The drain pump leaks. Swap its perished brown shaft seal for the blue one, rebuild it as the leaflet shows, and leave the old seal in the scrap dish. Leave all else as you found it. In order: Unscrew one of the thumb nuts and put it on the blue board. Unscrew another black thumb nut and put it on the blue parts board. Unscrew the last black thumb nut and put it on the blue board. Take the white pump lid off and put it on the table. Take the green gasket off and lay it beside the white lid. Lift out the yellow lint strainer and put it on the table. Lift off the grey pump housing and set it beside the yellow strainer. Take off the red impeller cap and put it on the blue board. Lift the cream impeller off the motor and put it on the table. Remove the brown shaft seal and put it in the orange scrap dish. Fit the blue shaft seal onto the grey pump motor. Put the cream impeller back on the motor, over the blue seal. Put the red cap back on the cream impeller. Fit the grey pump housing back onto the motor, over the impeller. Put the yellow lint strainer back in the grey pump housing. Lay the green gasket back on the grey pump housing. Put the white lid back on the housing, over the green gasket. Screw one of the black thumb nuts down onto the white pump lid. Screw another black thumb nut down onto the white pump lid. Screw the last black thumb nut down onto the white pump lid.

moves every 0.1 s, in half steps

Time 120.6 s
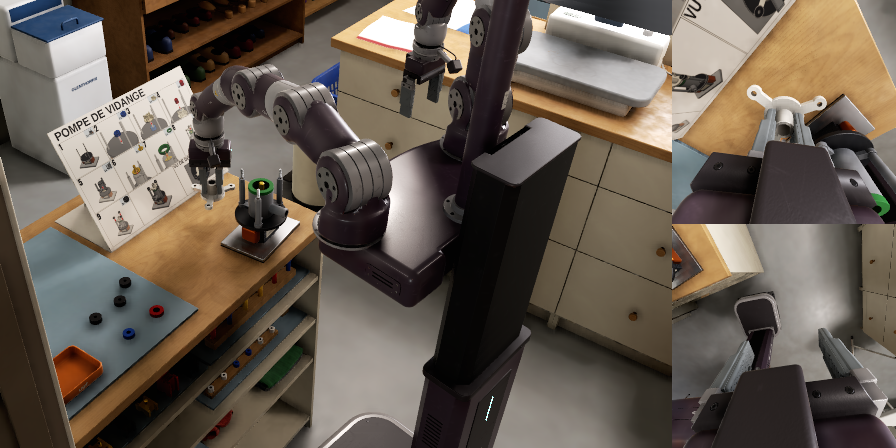C538 R562715636500600500567500574094e576604594 L441773620501600499600499506025e474675572

L502586498
L504566500
L502540500
L500524500502502502517
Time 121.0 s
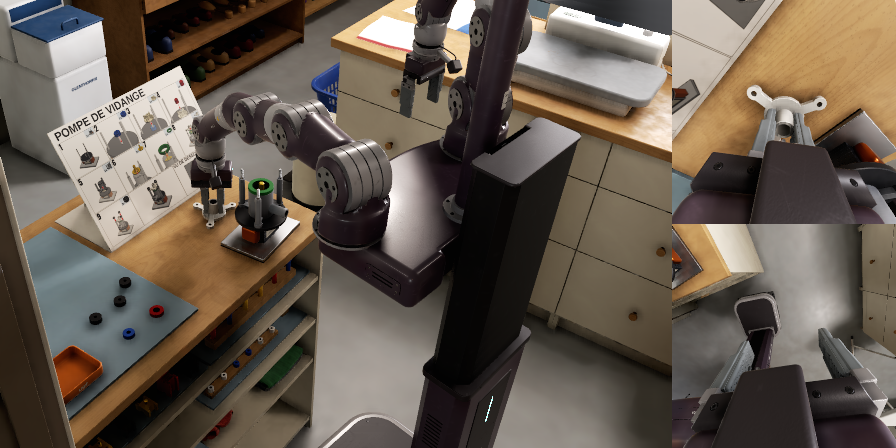C538 R562715636500600500567500574094e576604594 L442785620500600500600500506025e474690572

hold
L502502498500500500500
hold
hold
hold
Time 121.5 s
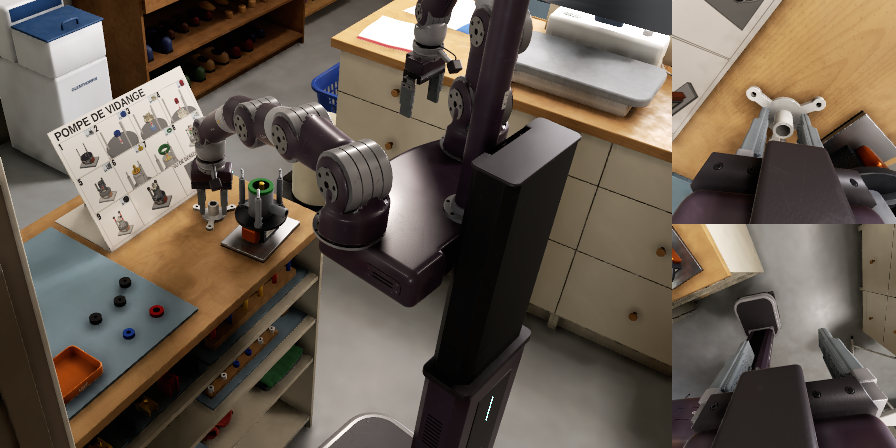C538 R562715636500600500567500574094e576604594 L442786620500600500600500505042e475692572

L502472496
L506442497500500500533e493422509
Re498500504 L509412495e497396508
L513398491
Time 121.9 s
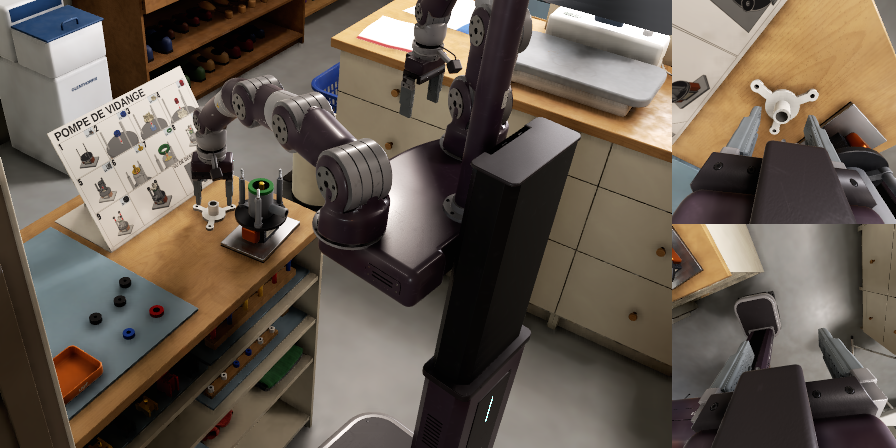C538 R561715636500600500567500574094e576603594 L442776620500600500600500505075e474678573

L511390491500498500500
L511390491
L520394486
L533404478
